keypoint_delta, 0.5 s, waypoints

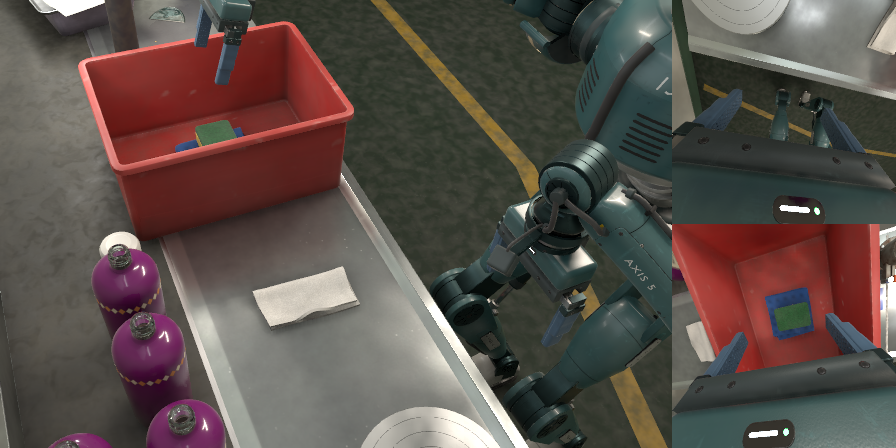R -162 665 952, -25 95 -16, -40 5 91, 109. L 274 675 496, 0 100 0, -41 0 91, 110. Camera 898, 5 74 67, 100 -6 0

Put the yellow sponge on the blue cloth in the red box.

done
